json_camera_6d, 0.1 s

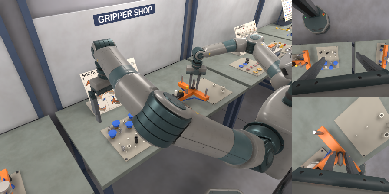R 340 -71 1397, 2 80 60, 99 9 -15, 35. L -132 56 792, 2 80 59, -73 42 -55, 128. Base. Camera 887, -2 -81 -59
{"right": {"position": [0.340, -0.071, 1.397], "rotation": [0.170, -0.589, 0.790, 0.985, 0.087, -0.147], "gripper": 0.035}, "left": {"position": [-0.132, 0.056, 0.792], "rotation": [0.688, 0.422, -0.590, -0.725, 0.417, -0.548], "gripper": 0.128}, "base": [0.000, 0.000, 0.000]}

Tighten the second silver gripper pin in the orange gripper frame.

{"right": {"position": [0.340, -0.071, 1.398], "rotation": [-0.402, -0.540, 0.739, 0.915, -0.252, 0.314], "gripper": 0.035}, "left": {"position": [-0.132, 0.055, 0.791], "rotation": [0.688, 0.422, -0.590, -0.725, 0.416, -0.548], "gripper": 0.128}, "base": [0.000, 0.000, 0.000]}
